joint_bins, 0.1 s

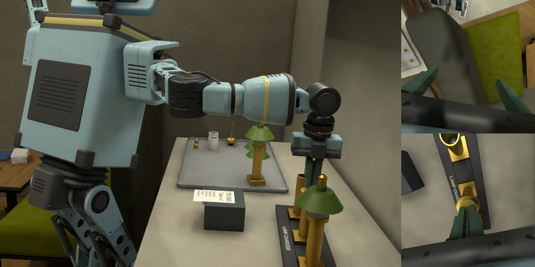R joints 111 135 -90 80 -93 92 -82, -25 -779 999, 0 0 -100, 44 -90 0, 7. L joints 3 139 37 119 138 -79 47, 353 249 1213, 0 0 -100, 0 100 0, 110. Torso joints 472. Base. Camera -955 -1035 1382, 81 51 -28, 54 -84 4

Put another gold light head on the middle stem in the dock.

128 128 128 128 128 128 128 50 128 128 128 128 128 128 128 255 128 128 128 128
